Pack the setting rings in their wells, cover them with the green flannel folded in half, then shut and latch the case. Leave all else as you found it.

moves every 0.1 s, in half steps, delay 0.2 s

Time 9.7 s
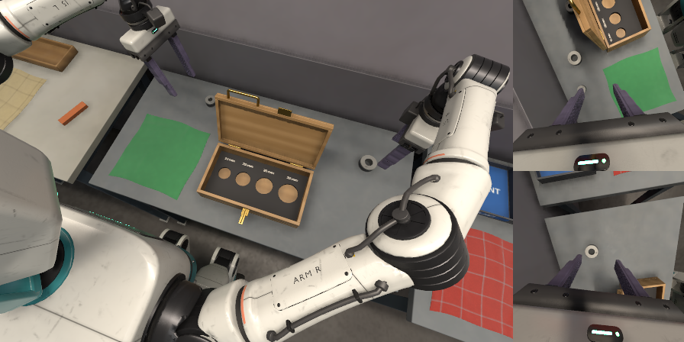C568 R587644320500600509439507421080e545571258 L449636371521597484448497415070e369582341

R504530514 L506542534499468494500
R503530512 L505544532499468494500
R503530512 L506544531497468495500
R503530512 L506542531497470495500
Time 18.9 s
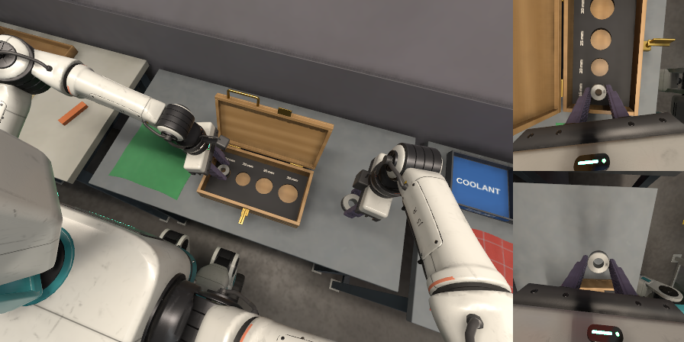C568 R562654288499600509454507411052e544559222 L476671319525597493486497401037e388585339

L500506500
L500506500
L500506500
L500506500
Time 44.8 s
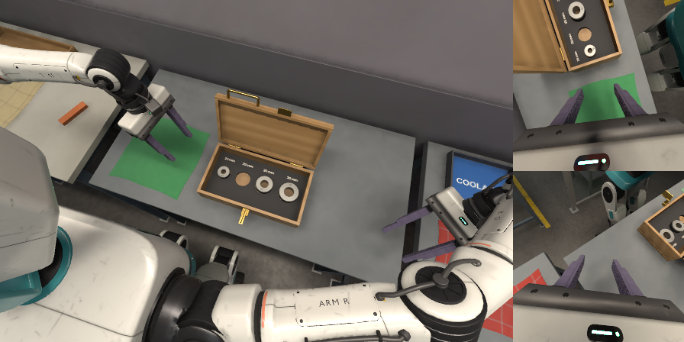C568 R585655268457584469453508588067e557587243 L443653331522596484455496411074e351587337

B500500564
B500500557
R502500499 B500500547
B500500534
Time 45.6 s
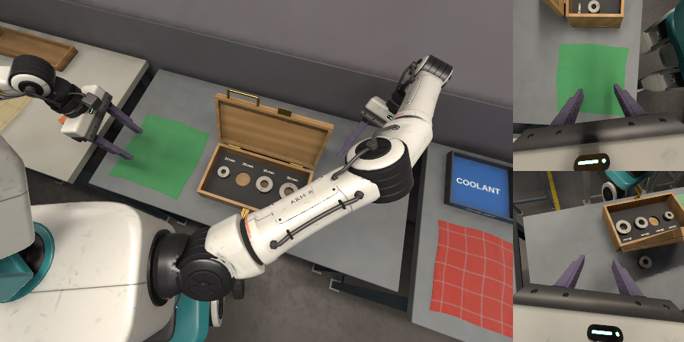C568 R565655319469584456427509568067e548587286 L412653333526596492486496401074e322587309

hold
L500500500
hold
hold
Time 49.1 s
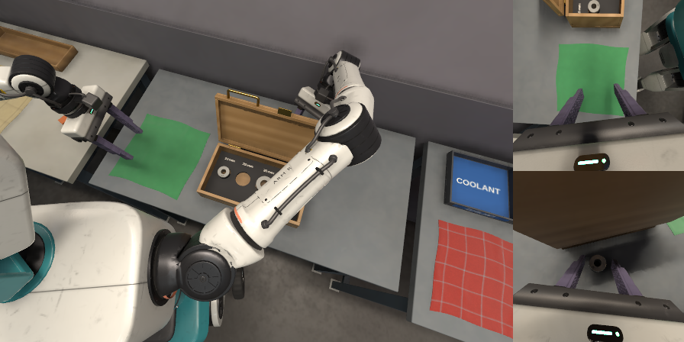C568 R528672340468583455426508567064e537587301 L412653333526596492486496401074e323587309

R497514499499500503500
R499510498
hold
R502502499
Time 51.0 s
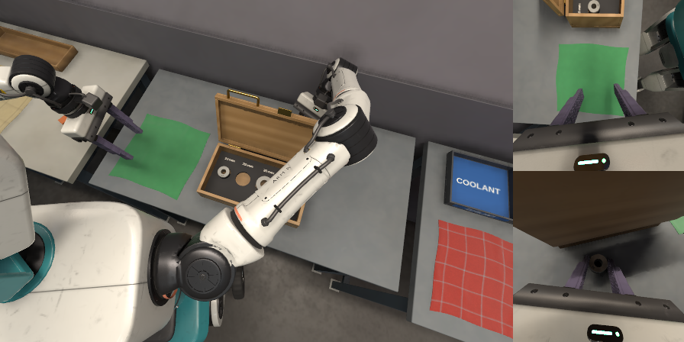C568 R528676339466582454426507567044e537590303 L412653333526596492486496401074e323587309

R534460499500504500500
R551462492500506500500
R562470487500510500500
R568476482498512501500
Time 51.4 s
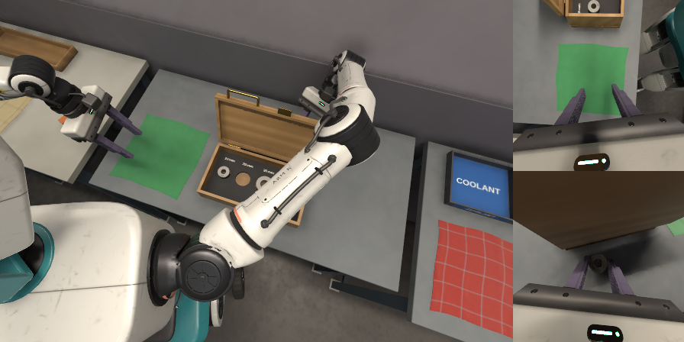C568 R531669339466582454427508568044e538588301 L412653333526596492486496401053e323587309

R567476475498510504500
R563476473498508504500
R562478476498508501500
R559480475499506498500
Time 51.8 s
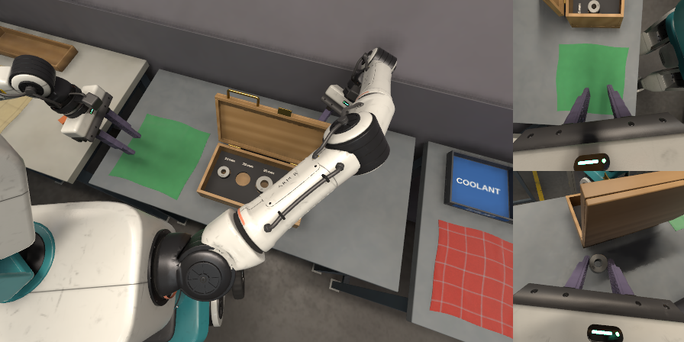C568 R545663335463582457432507573044e541589298 L412653333526596492486496401042e323587309

R554482473499508498500e501510502
R536484470500516500500
R516486468500522500500e522472457
R503490461499528498500
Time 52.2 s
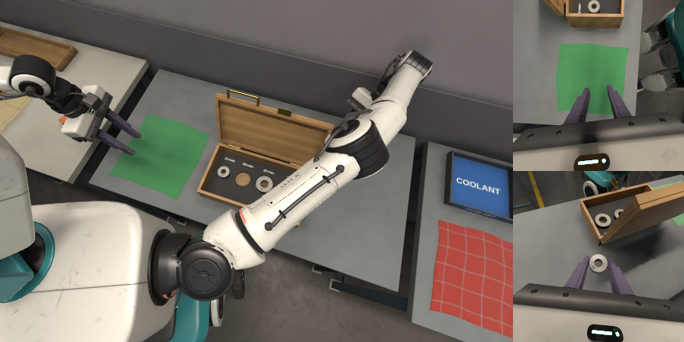C568 R558659329460582459437508577044e542592297 L412653333526596492486496401042e323587309

R493490460500530500500e531458417
R488490459500530500500e525462419
R487490461500530500500e516464424
R488488463500530500500
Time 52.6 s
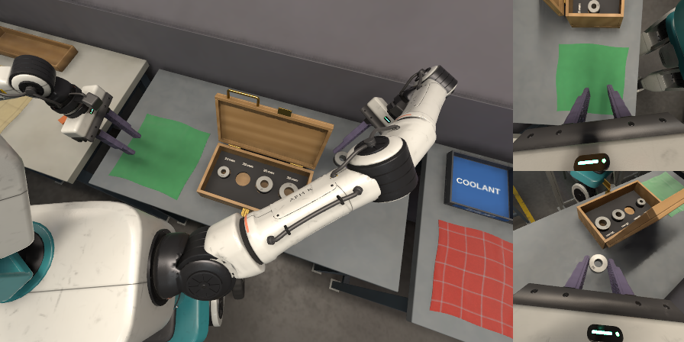C568 R560657321453582468453508588044e548585283 L412653333526596492486496401042e323587309

R490488462498530501500
R491490461498530501500
R491490461500530500500
R490488459500530500500
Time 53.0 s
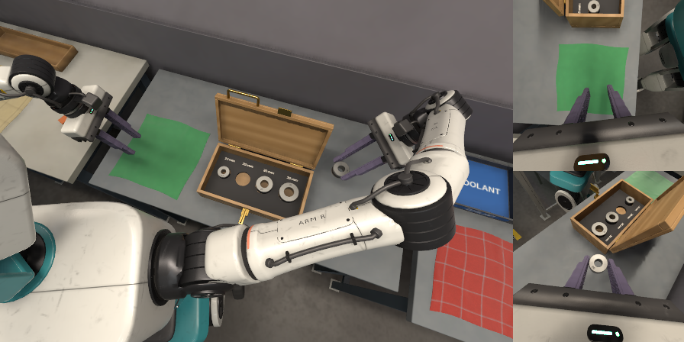C568 R558655312447582480475508597044e551577267 L412653333526596492486496401042e323587309

R490486459498530501500
R492488458498530501500
R489492460500530500500
R477492472500526500500
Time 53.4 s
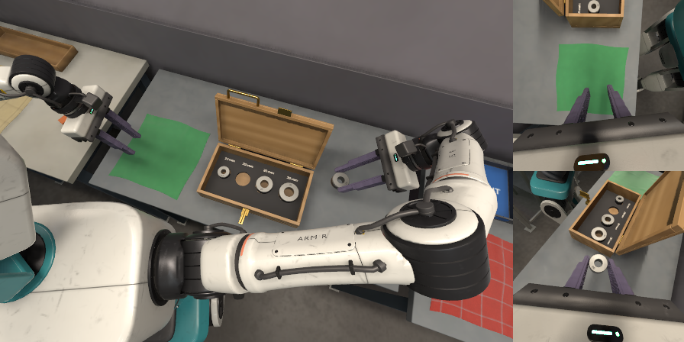C568 R556653304444582493499508600044e548567255 L412653333526596492486496401042e323587309

R464494486498520501500
R450498501498514501500 L496504505501502502500
R439500510500510500500 L492508507502502503500
R432498514500508500500 L489514509500504504500
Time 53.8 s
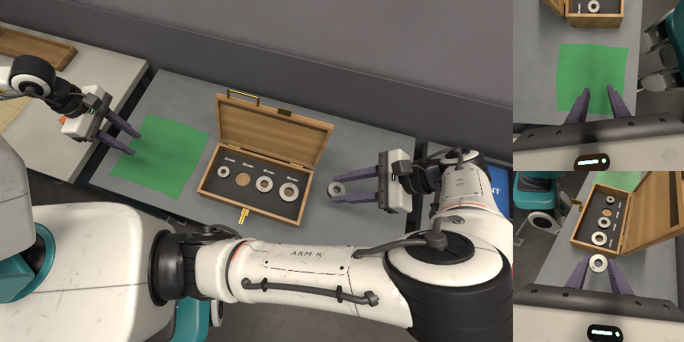C568 R550652297443582504519508598044e542559246 L412653333526596492486496401042e323587309

R428498516500508500500 L486520512501506506500
R429498518500508500500 L486520515502506508500
R429498518500508500500 L485520513502506508500
R430498515501508502500e486488483 L485520513502506508500
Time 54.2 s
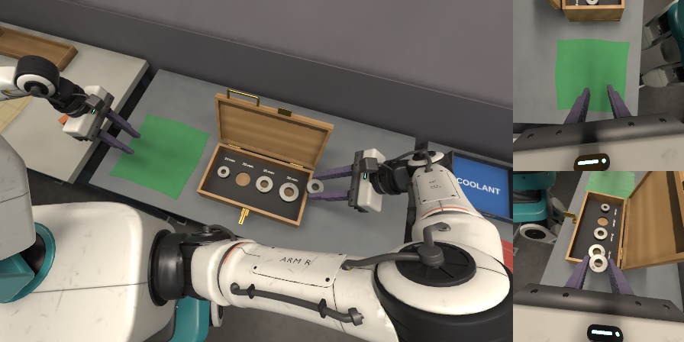C568 R536652300444583508526508596044e536552243 L410656335523597492483496402042e323588310

R431498517501508502500e495502468 L485520513502506508500
R433500516500508500500e501510462 L485518513502506508500
R432500514500508500500e503514466 L486520515502506508500
R430500515501508502500e506516471 L484520516502506508500
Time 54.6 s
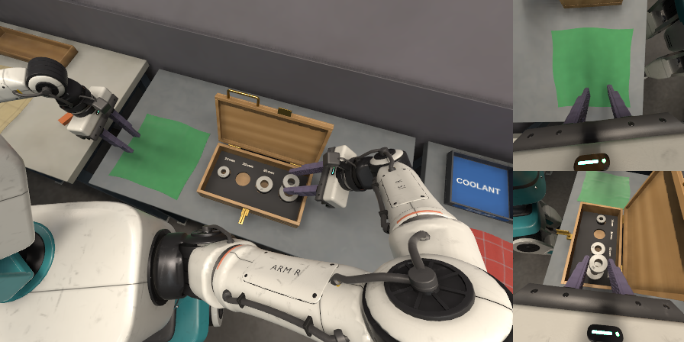C568 R520652304445583512532508594044e533550239 L407661338516598493478496402042e325589311

R430502515501508502500e509518476 L484520516501504506500
R434504517500508500500e515520487 L486520515503504505500
R438508520500506500500 L486520515504506507500
R442520524501504502500 L485520513502506508500
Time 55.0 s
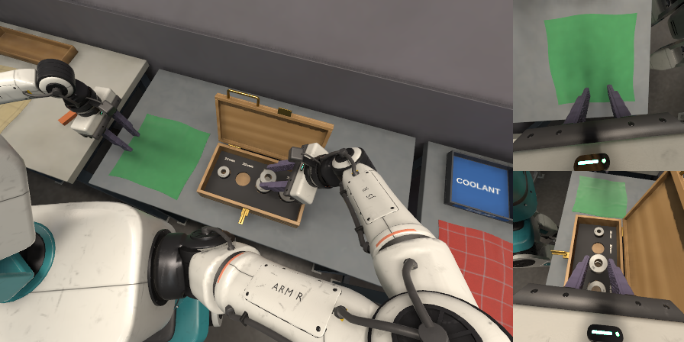C568 R505653307446583515538508592044e534553233 L403665341511599493475496403042e327590312

R448532526 L485520513502506508500
R459544521 L484520516502506508500
R474550515 L483520514502506508500
R485546506e526528538 L487516510501504506500
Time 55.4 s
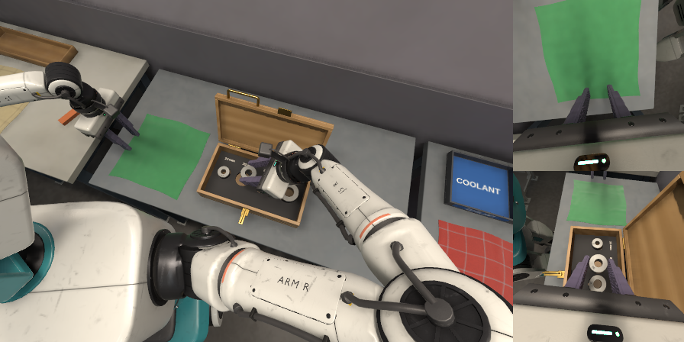C568 R492657312446583517541508591044e537554239 L400670344505600495470497405042e328591313

R494536501 L491510508502502503500
R499520498 L495504503501502502500
L498502501
hold
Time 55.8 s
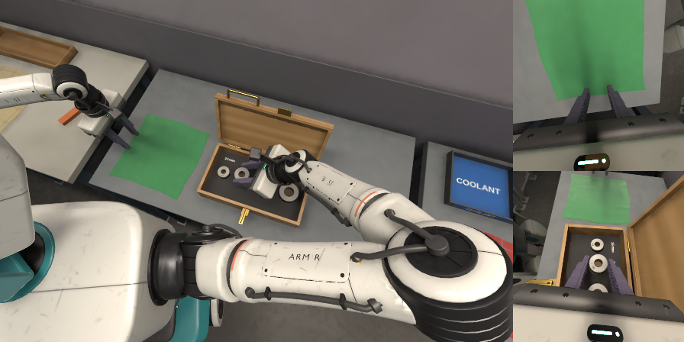C568 R488667314446582518541508591044e543560249 L397673347500600496467496406042e329592314

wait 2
R502500499
R502504499
R500504500
R500506500
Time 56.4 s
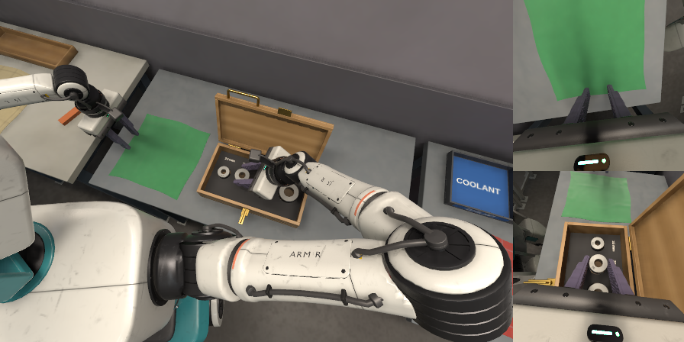C568 R488668314446582517541508591044e543560249 L397674347500600496467496406042e329592314

R500506500
R502508499
R502508499
R501508502
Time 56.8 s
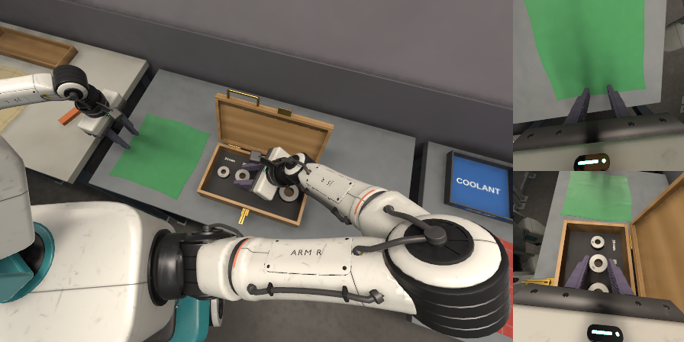C568 R488669314446582517541508591044e544561250 L397674347500600496467496406042e329592314

R501508502
R500508500
R502508499
R502506499
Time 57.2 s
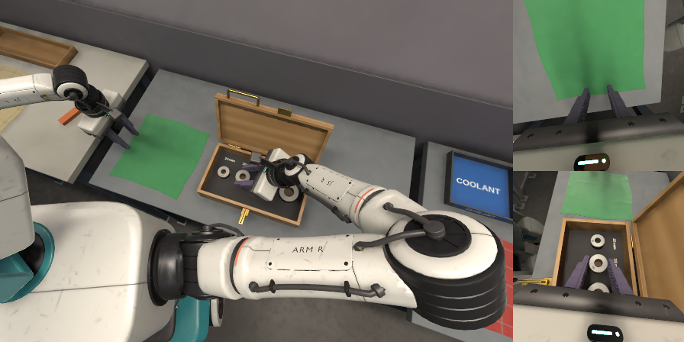C568 R488671314446582517541508591044e545563251 L397674347500600496467496406042e329592314

R503504501
hold
hold
R500500500500500500500
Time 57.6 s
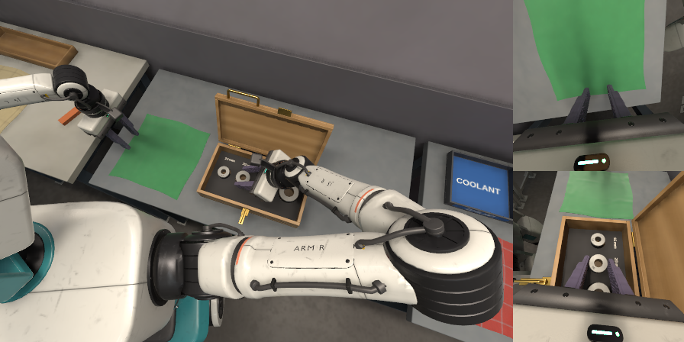C568 R488673314446582518541508591044e546564252 L397674347500600496467496406042e329592314

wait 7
R500500500500500500514
hold
hold
hold
hold
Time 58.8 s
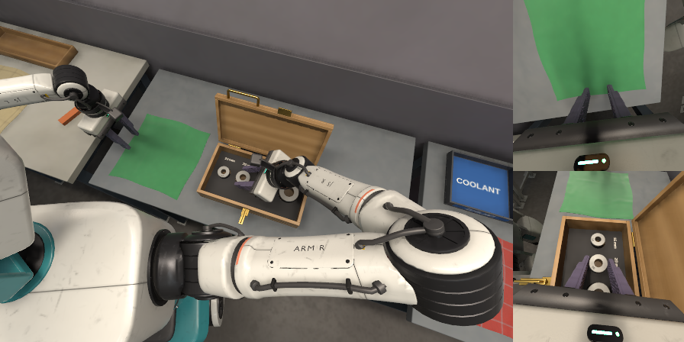C568 R488673314446582518541507591046e546564252 L397674347500600496467496406042e329592314

hold
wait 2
R501488497500498496500
R502472496499494494500 L502500499499500498500
R503454498500490493500
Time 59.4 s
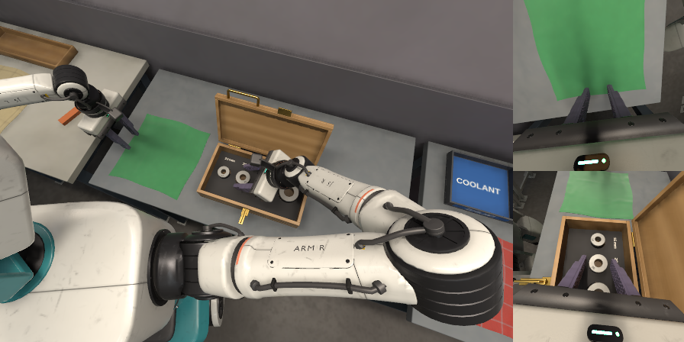C568 R488672314446582518541507591058e546564252 L397674347500600496467496406042e329592314

R504444500504486491500 L500502500499500498500
R501448497504482491500 L500502500499500498500
R493460500506478490500 L500502500500500496500
R486476504508474491500 L503502501
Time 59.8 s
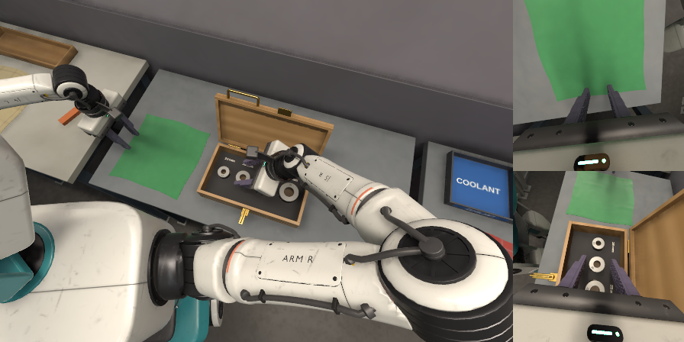C568 R489662314451586514533503594058e540556248 L397674347501600495467496406042e329593314

R480488502511472491500 L502502499499500498500
R480494502513470490500 L502500499499500498500
R479494503513470490500 L500500500
R478494506511470491500 L500502500499500498500
